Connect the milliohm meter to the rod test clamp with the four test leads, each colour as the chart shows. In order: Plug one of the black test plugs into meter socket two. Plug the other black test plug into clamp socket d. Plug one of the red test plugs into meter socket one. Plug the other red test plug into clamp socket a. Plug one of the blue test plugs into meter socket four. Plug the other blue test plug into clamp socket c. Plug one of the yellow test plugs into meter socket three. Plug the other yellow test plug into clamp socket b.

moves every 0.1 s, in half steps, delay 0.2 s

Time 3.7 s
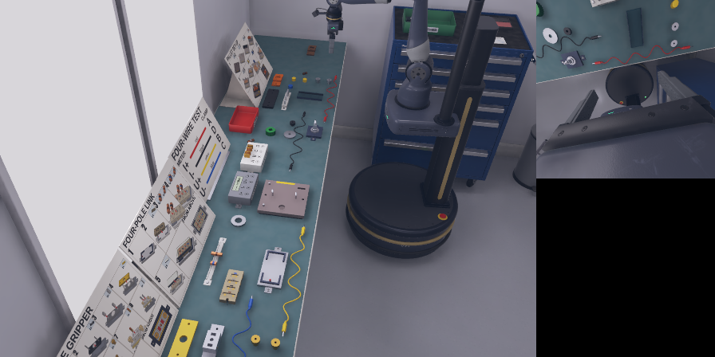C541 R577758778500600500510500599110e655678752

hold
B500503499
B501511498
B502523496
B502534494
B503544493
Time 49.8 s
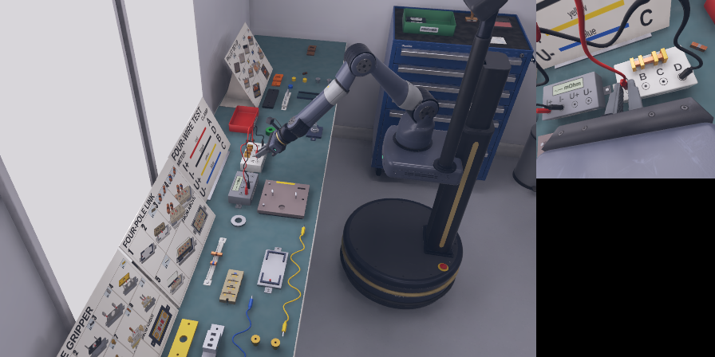C541 R493816652431571514520500598011e587710654

R504506501
R503512500
R502514501
R502516501
R502516501
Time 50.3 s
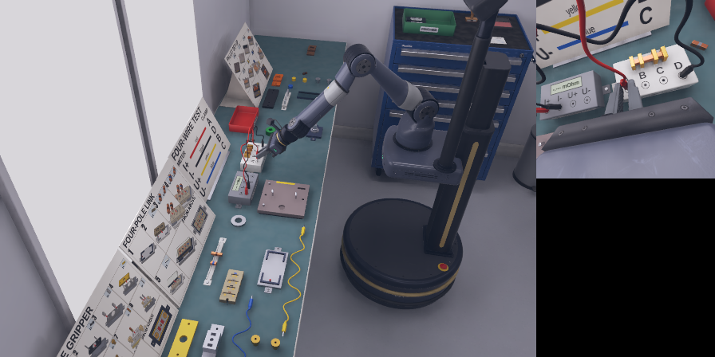C541 R493818652431571514520500598011e586711654

R502520501
R502522501
R502522501
hold
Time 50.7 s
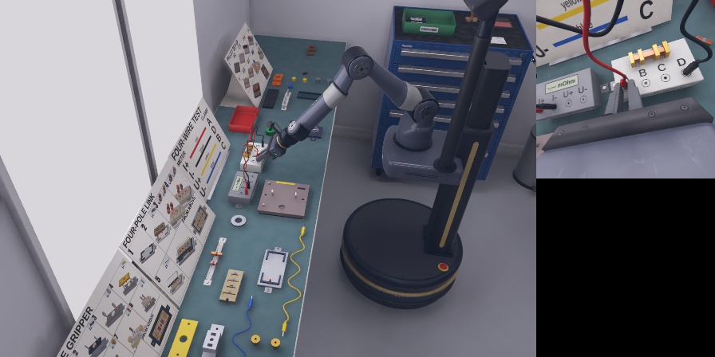C541 R493821651430570514520500598011e585713654

R503502500
R503492500
R503490500
hold
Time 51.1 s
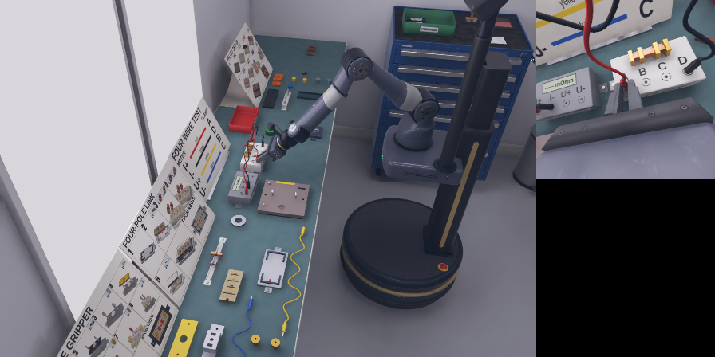C541 R493822651430570514520500598011e584714653

hold
R502492501499500502515
R504492501499500502511
R514484499
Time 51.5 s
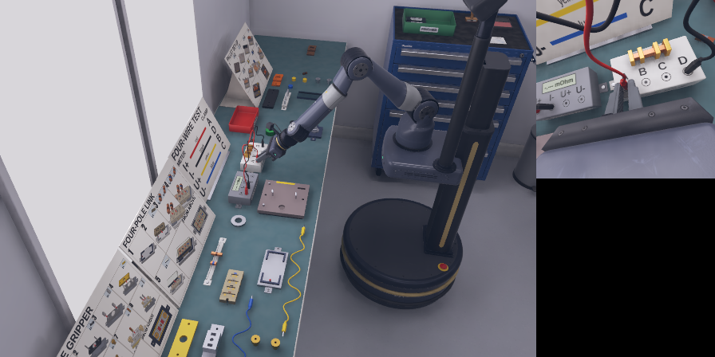C541 R493822651431571514520500598011e584713654

R524476496501498498517
R536464494505492494500
R545460493510488488500
R536470494511486483500
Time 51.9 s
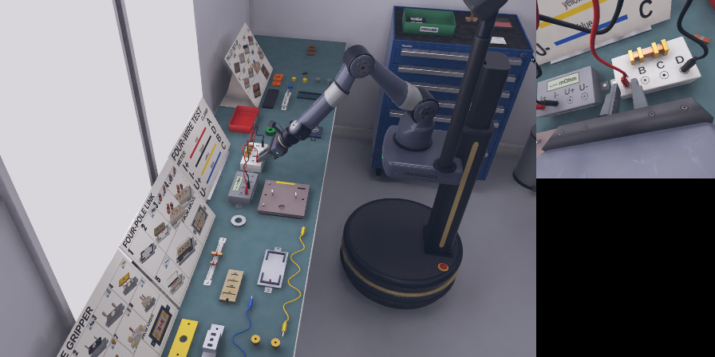C541 R496819651431571514519500598025e587710654

R524488494513484482500
R517496496513482482500
R515494494514482480500
R519490493519476474500
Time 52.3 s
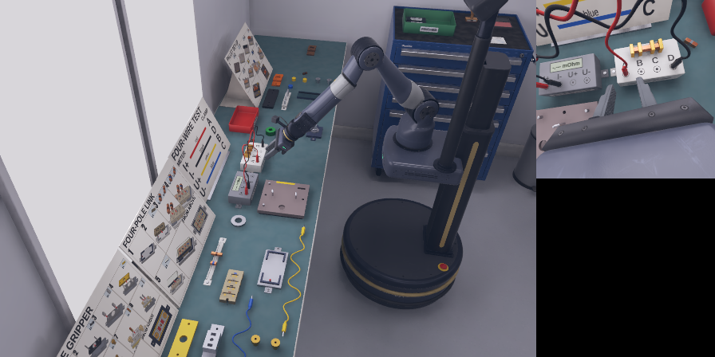C541 R503813649438577513508490599039e593704654

R527492486523468467500
R528492482525466464500
R529492480525464464500
R528494482525464464500
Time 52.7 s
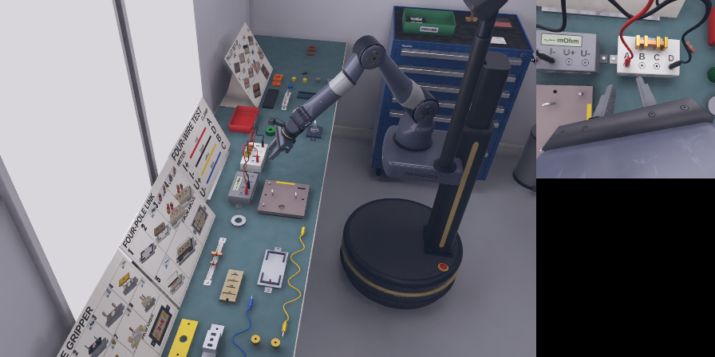C541 R507812647451586514487477596039e594702653

R528496482525466464500
R527498481525466464500
R525498482525466464500
R525498482527466465500
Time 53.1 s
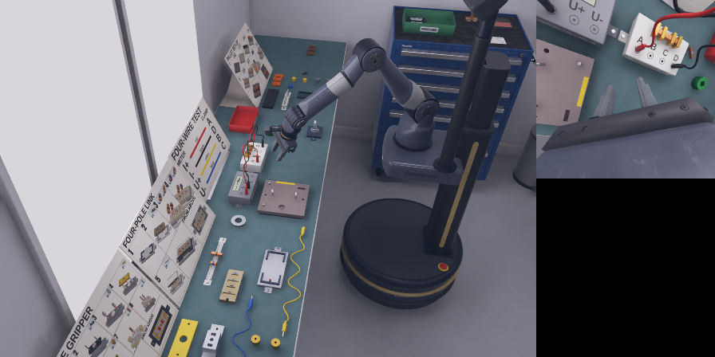C541 R513811643471593521455467583039e594704650

R523496482527466465500
R521496481525468464500
R521496481525468464500
R521496481527466465500
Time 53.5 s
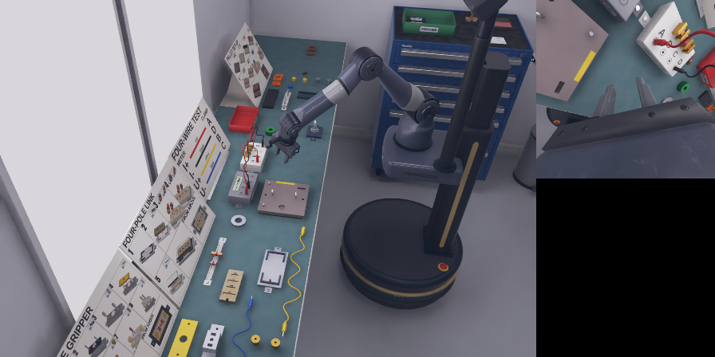C541 R518811639489593535427469561039e591709643

R521496481527466465500
R521496481525466466500
R518496481523468467500
R518496481522474471500
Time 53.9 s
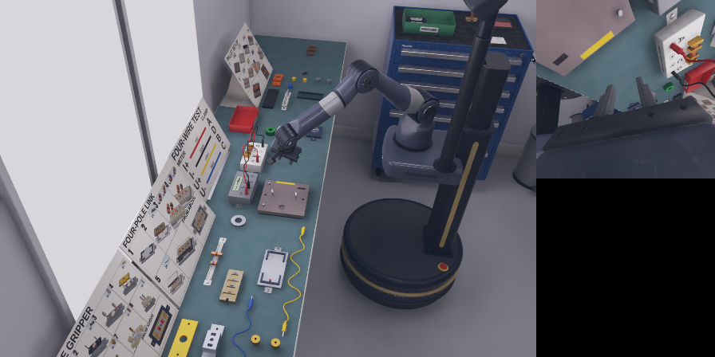C541 R522810634502586551408481535039e587718635

R517498480516480477500
R515498482510488488500
R512498486
R510500491500500500500
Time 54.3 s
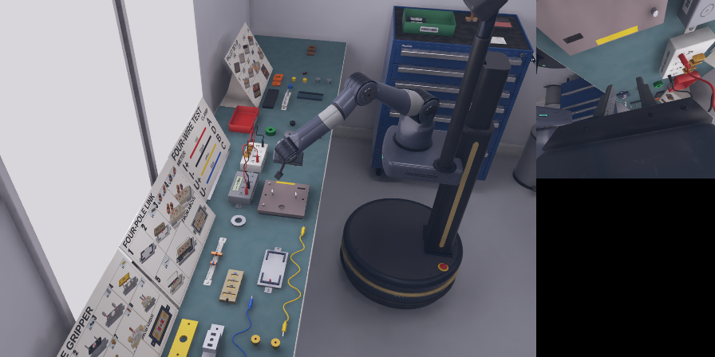C541 R526810629508576565401498514039e586725628

hold
R503498500
hold
hold
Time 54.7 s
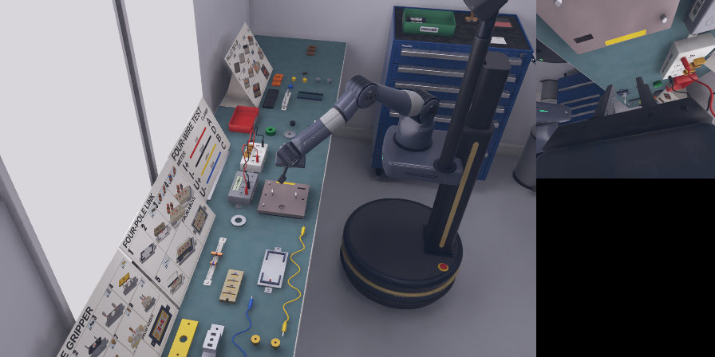C541 R527810627508574566401500512039e587726627

R502498501
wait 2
B500502500
B500507500
B501514500
B501521500
B502529500
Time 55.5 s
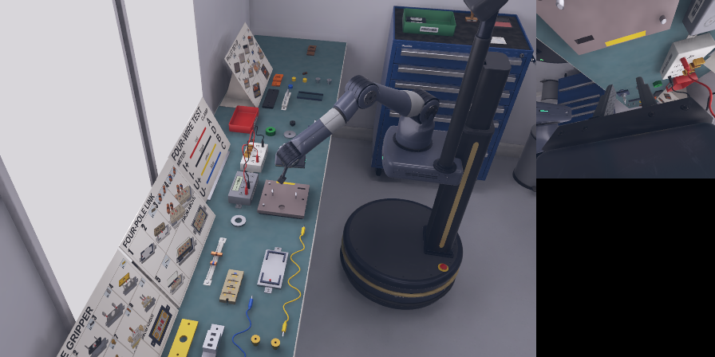C541 R527810626508574566401500512039e586726625

B502536500
B502543500
B502547500
B503553500
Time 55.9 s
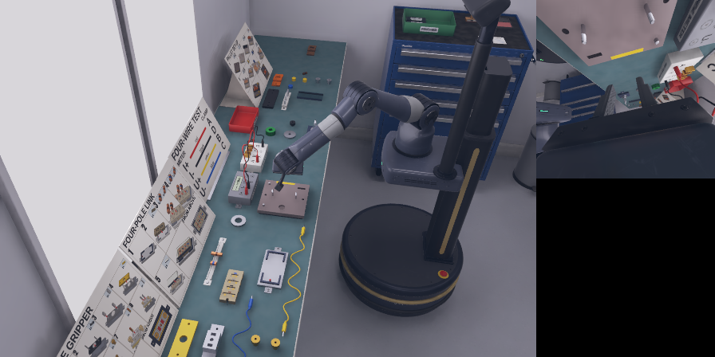C541 R524810614508574566401500512039e583726614

B503558500
B503562501
B503566501
B504569500
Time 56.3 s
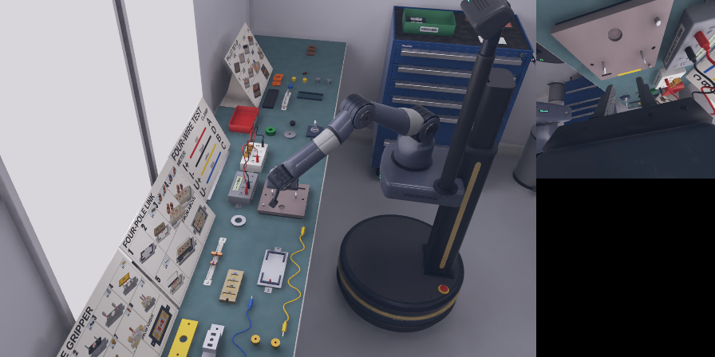C541 R518810592508574566401500512039e578726592

B504571500
B504572500
B503572500
B503571500
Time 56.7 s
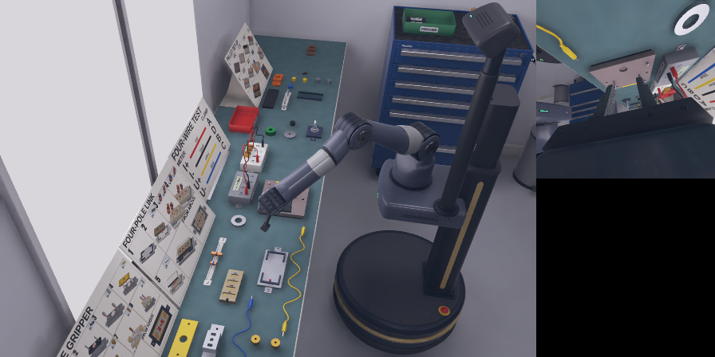C541 R511810563508574566401500512039e571726563

B504571501
B504569501
B503565500
B503563500
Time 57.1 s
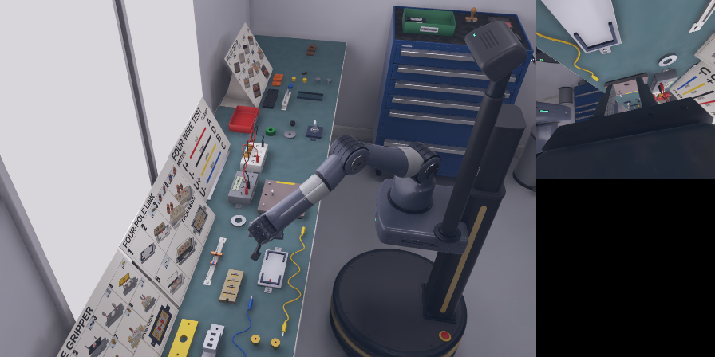C541 R504810533508574566401500512039e563726532

R503498500 B503558500
B503554500
B503548500
B502541500
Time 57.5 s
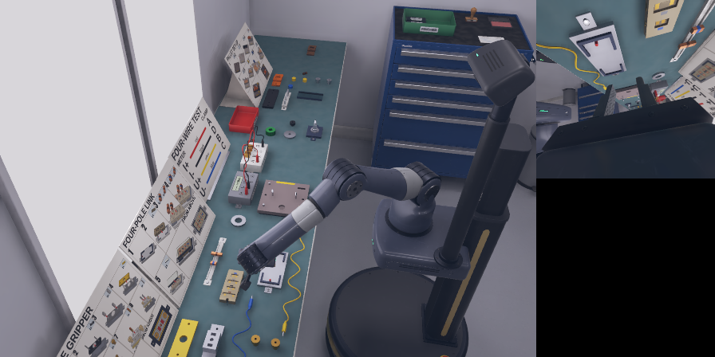C541 R497810506508574566401500512039e557726506

B502536500
B501529500
B501522500
B501514500
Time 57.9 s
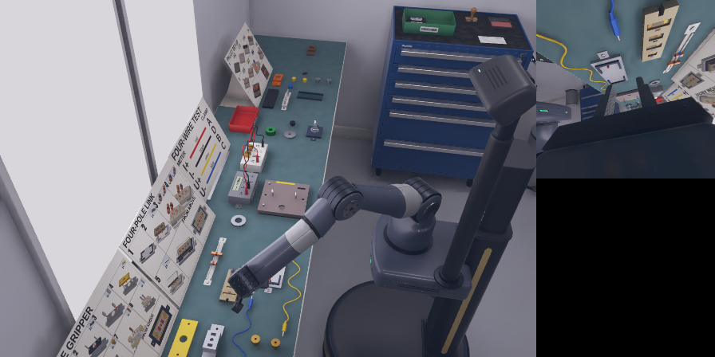C541 R493810488508574566401500512039e552726488

B501507501
hold
hold
hold
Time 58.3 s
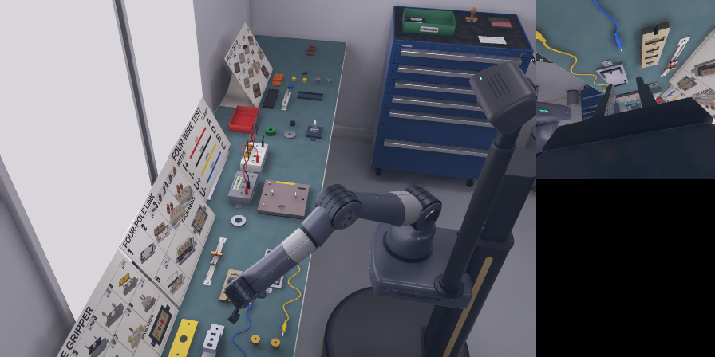C541 R491810481508574566401500512039e550726481

hold
R503510503503500500500
R505522507
R506532508506500499500
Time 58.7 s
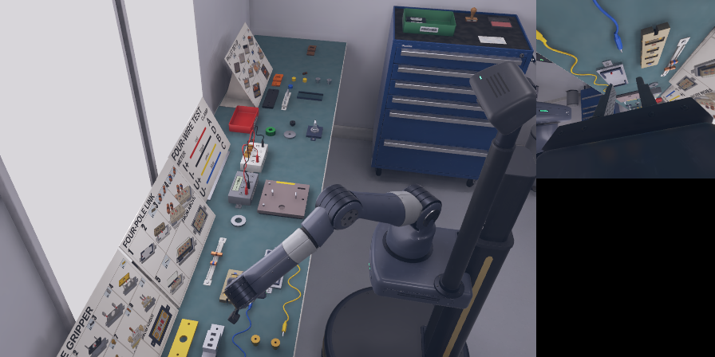C541 R491810481508574566401500512039e550726481

R506536508508500499500
R505530507
R503516505
R503508503
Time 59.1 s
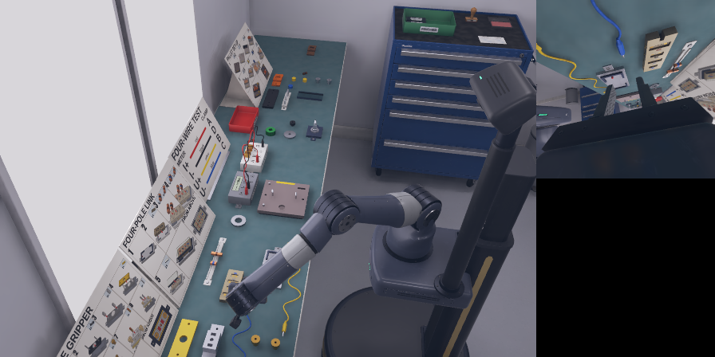C541 R492816482508571570401500512039e549731480

R502504501
R502500501
hold
hold
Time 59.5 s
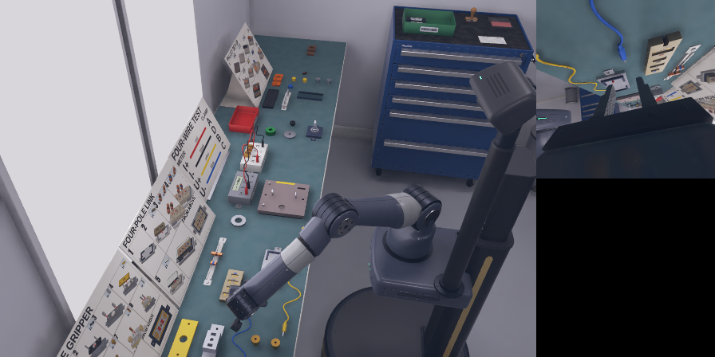C541 R492819483508571570401500512039e548732479

R498508499500502500486
R493520496
R493538496500504500500
R495548496
R498548499500502500500
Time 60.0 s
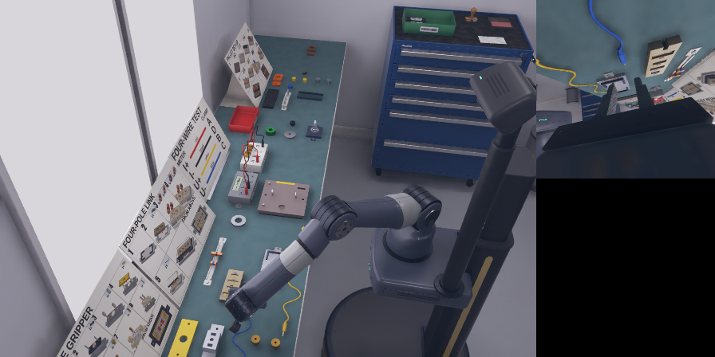C541 R491821482509571570401500513029e547735479

R502536501
R502526501
R502516501
R503506500
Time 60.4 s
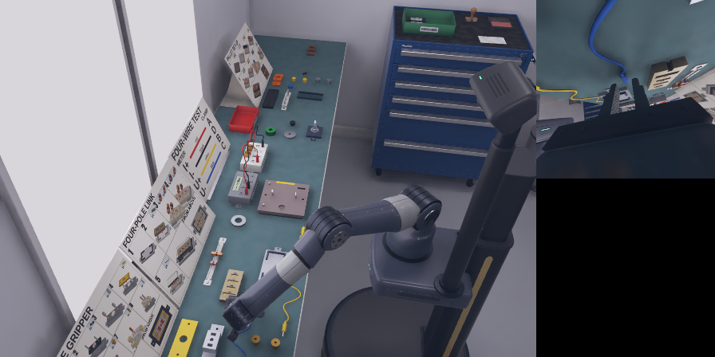C541 R490831482511571570401500515025e545743478

hold
R502498501499500502475
hold
R502498501500500500500
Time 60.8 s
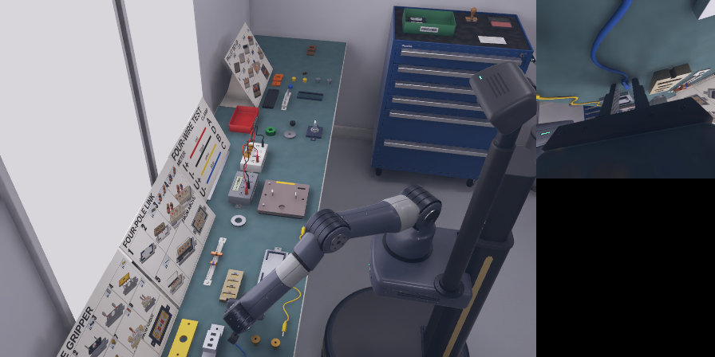C541 R490834482510571570401500515025e544745477

hold
hold
hold
R502480501
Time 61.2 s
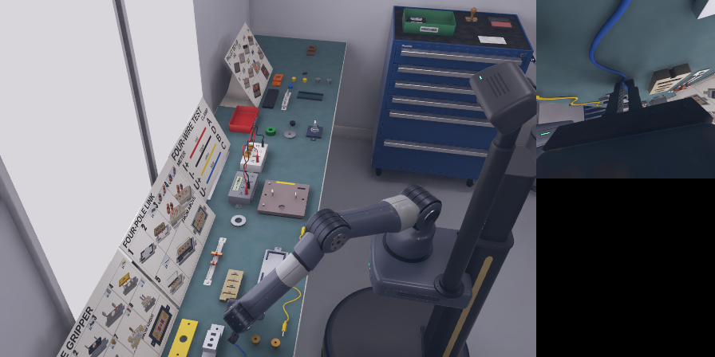C541 R490834482510571570401500515011e544745477

R501462506499502502500
R504446524492508509500
R508444546489516517500
R509456573484520523500
R508478593482522524500
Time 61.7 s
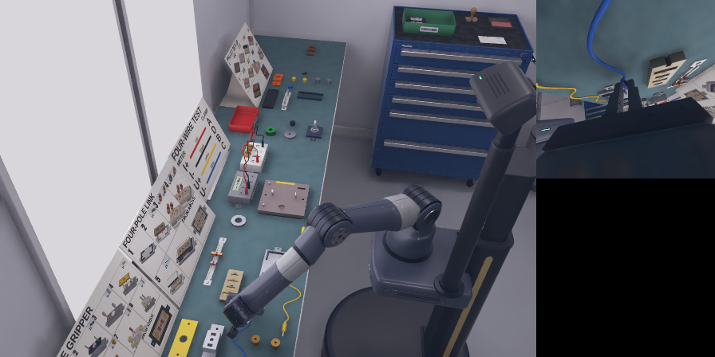C541 R490827484510572568401498517011e546738480

R511490603483524527500
R514496602483524527500
R512496604481524526500
R511494603480524527500
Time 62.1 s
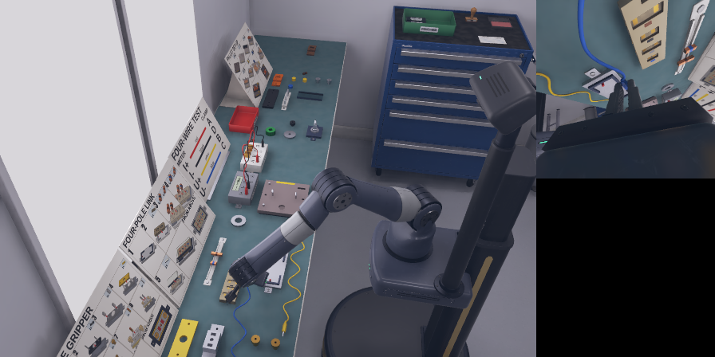C541 R492821502506582557407483534011e549719494

R509492604481524529500
R511490603483524527500
R510490607483524527500
R510488610483524527500
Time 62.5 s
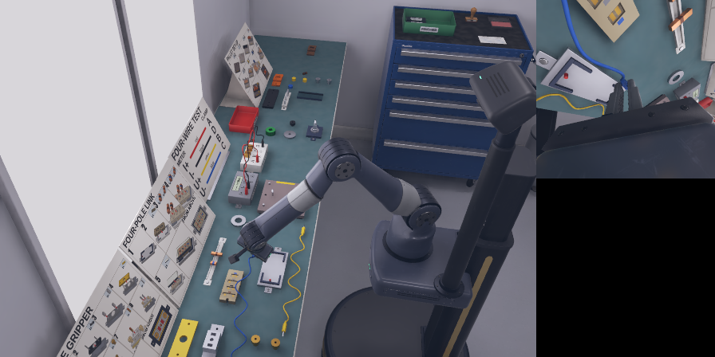C541 R494821524498590544420472553011e553707510

R508488606481522526500
R508488603481522526500
R508490600483524527500
R509490601483524527500
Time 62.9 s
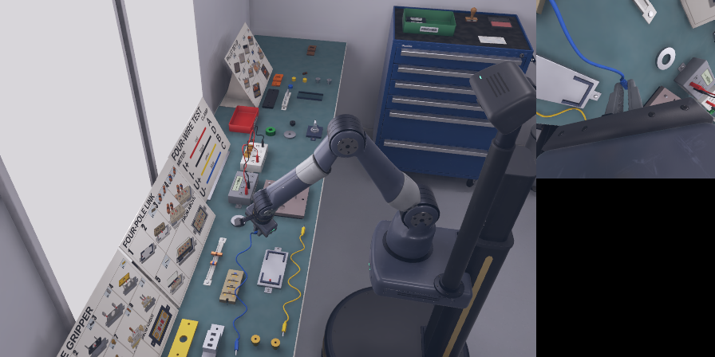C541 R495819548486594532437467570011e559700526

R511488606483524527500
R512486604483524527500
R511486606481524529500
R508484609481524529500
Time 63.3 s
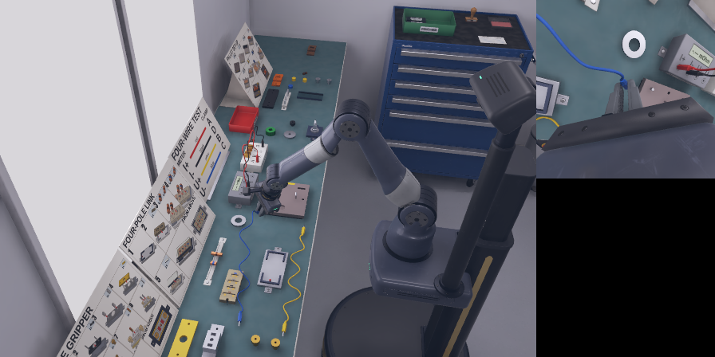C541 R496817570472593523458467584011e565697540

R511482606483524527500
R515480604483524527500
R516476602483522527500
R516472602483522527500
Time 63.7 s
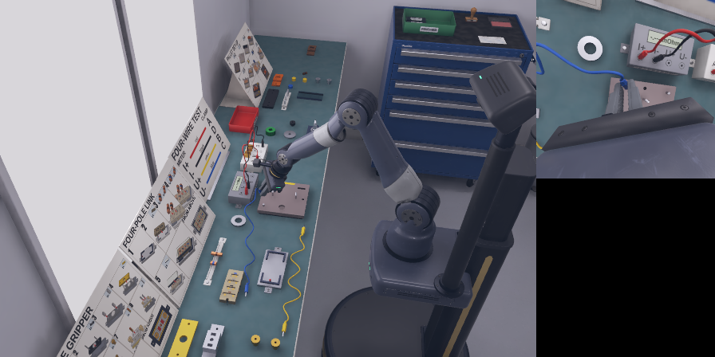C541 R498813593457589516481474595011e571697554

R509472604481524529500
R497476604481524529500
R462486586483524527500
R434500560482522524500
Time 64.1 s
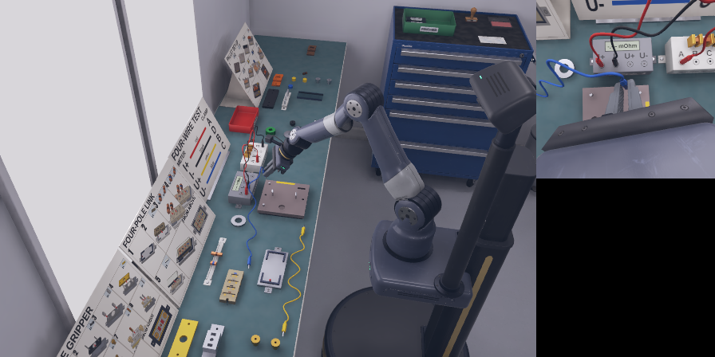C541 R501808616443581513502485599011e576700567

R440524531489516517500
R467542512495508509500
R487540500
R497526497500500503500
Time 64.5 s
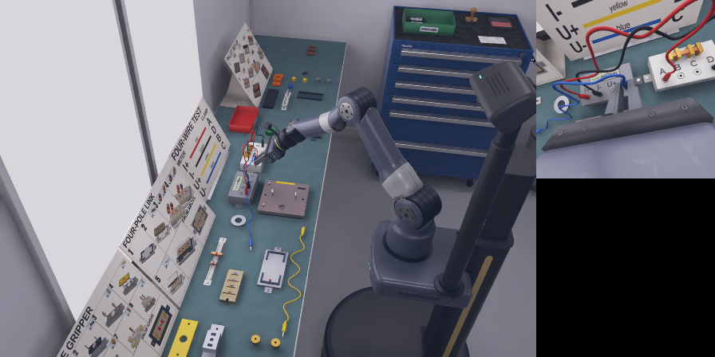C541 R491809630432572513518499598011e573709576

R500514497
R501506498
R501500498
hold
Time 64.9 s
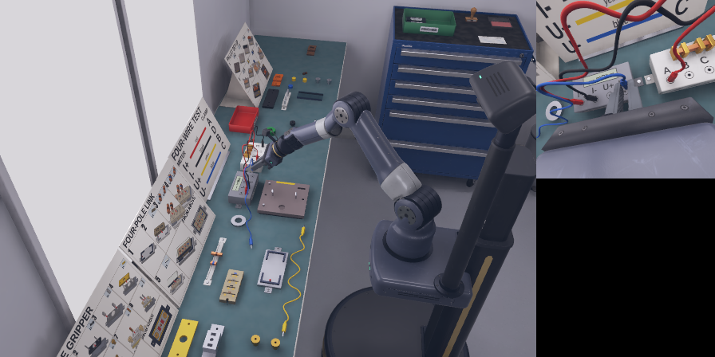C541 R489816630430570514520500598011e570714578

hold
hold
hold
R501498496
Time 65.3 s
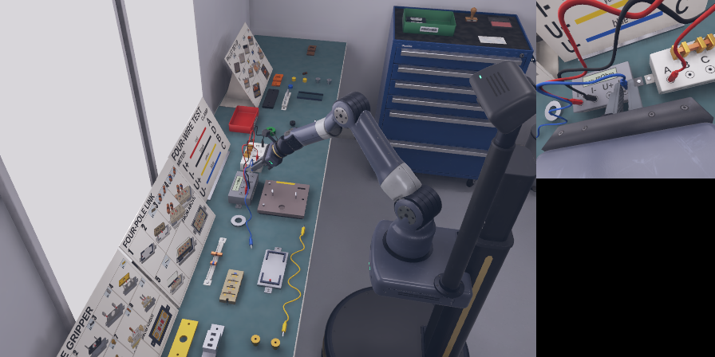C541 R489816630430571514519500598011e570714578

hold
hold
hold
R498500490
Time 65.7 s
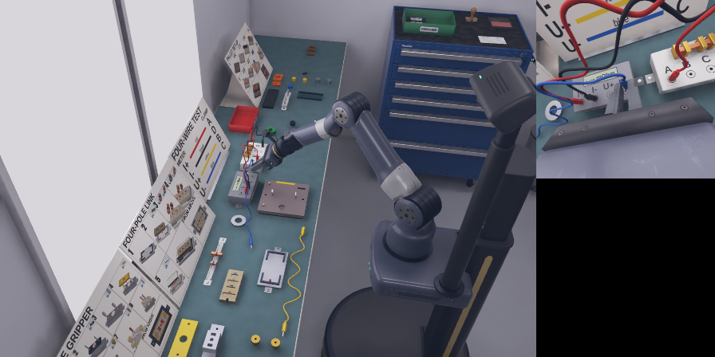C541 R489816630430571514519500598011e570714578

R497502482
R499504486
R502506494
R501510498
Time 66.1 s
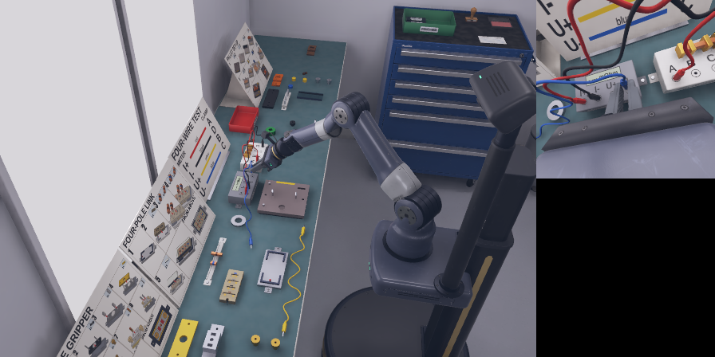C541 R488816628430570514519500598011e569714577

R501512498
R503510500
R503512500
hold
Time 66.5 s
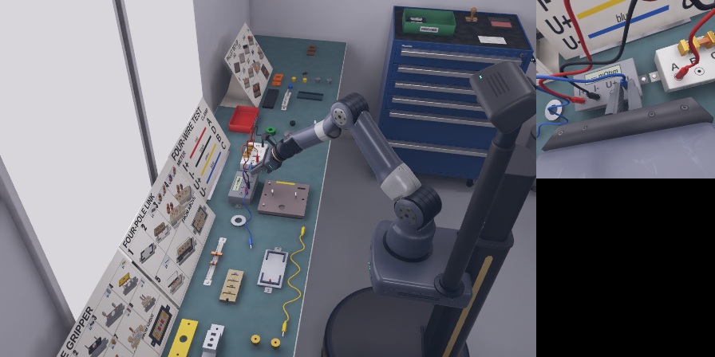C541 R488818627430570514519500598011e569715578

hold
hold
R503502500
R503494500
R503488503
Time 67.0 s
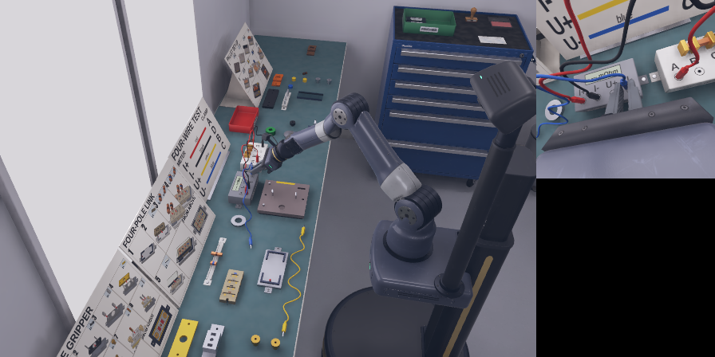C541 R488818627429570514519500598011e569715578

R500486503
R502490501
hold
R503496500
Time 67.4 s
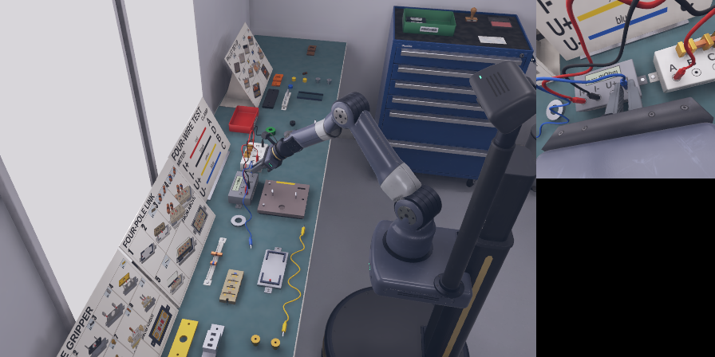C541 R489817628430571514519500598011e569714577

hold
hold
hold
R500504500
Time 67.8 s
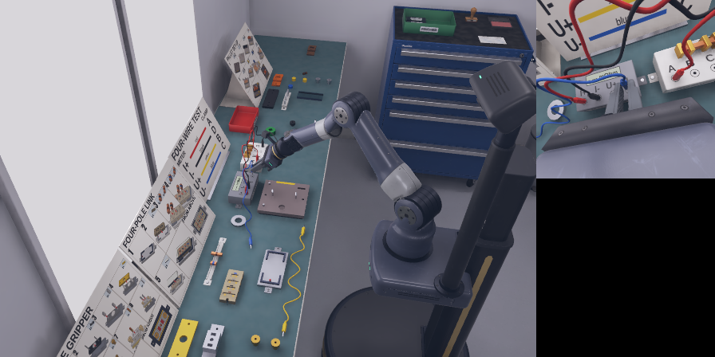C541 R489816628430571514519500598011e570714577

R500510500
R501514498
R501512498
R501514498
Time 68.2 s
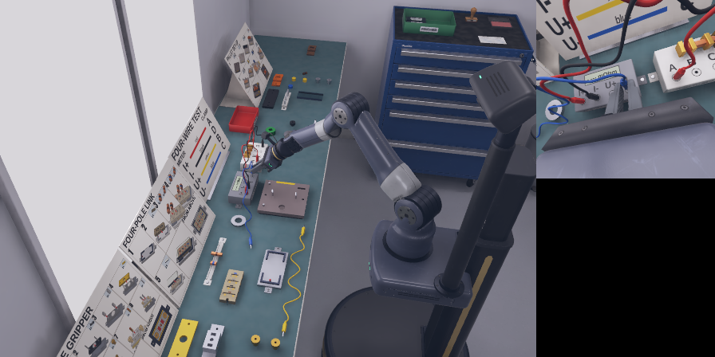C541 R488818628430571514519500598011e569714578

R501520498
R500524500
R500524500
R500522500
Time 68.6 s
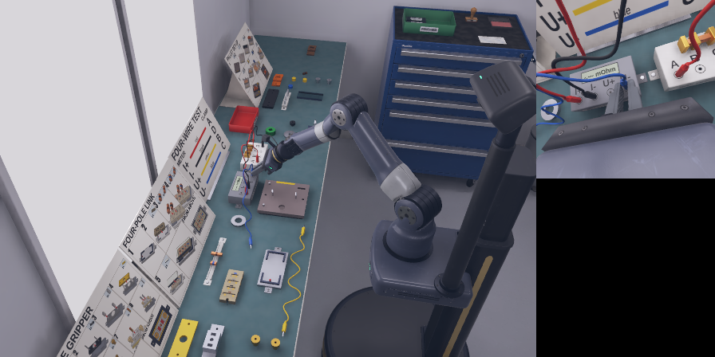C541 R489821628430570514519500598011e568716579

R500518500
R500506500
R501496498
R501494498
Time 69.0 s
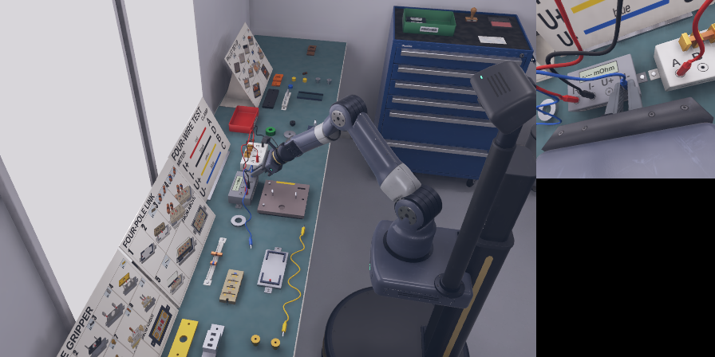C541 R489822628430570514519500598011e568718579

hold
hold
R500496500500500500514
R501496498500500500511
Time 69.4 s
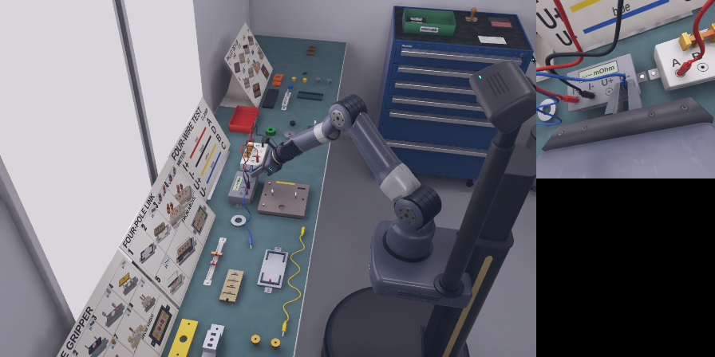C541 R489822628431571514519500598011e568717579

R511488496
R525478495498502499517
R540462489495504496500
R548456483491508492500
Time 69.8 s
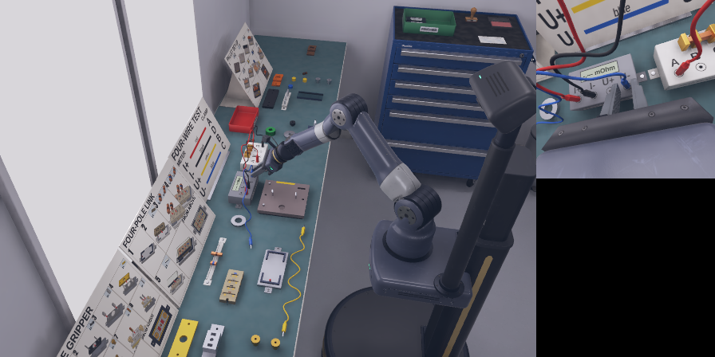C541 R490820628431571514520500598022e568716579

R539464475485512490500
R522480471482514487500
R513486469482514485500
R511486465480514483500
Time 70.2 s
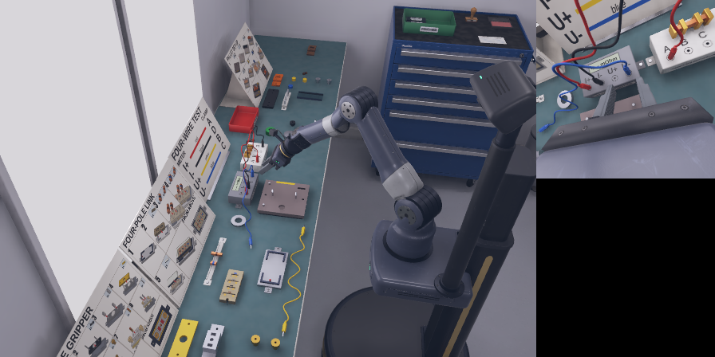C541 R498813624436576512527507596039e574707574

R504490449475520480500
R497498432469526474500
R490502424463530472500
R488504430463530472500
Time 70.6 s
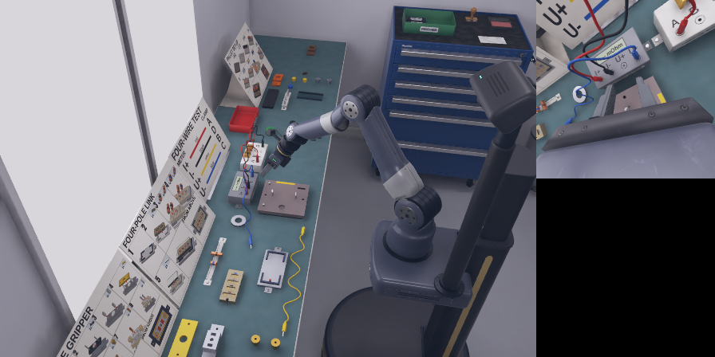C541 R499811614449586506541518589039e574703569

R486504429465530471500
R488502427465528471500
R485502425463528472500
R483502423463530472500
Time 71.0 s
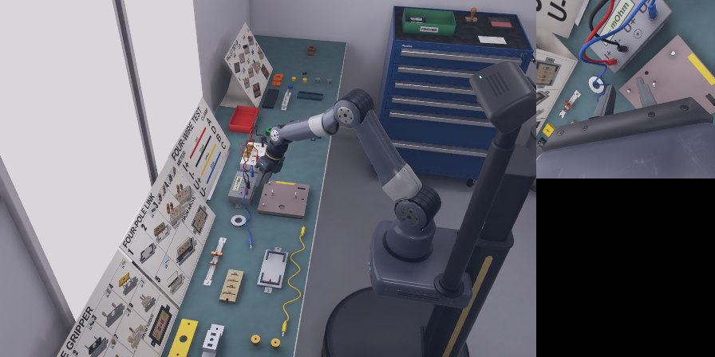C541 R497812599469595492564528572039e569703563

R482502425463530472500
R483500423463530472500
R485500425463528472500
R485500425463528472500
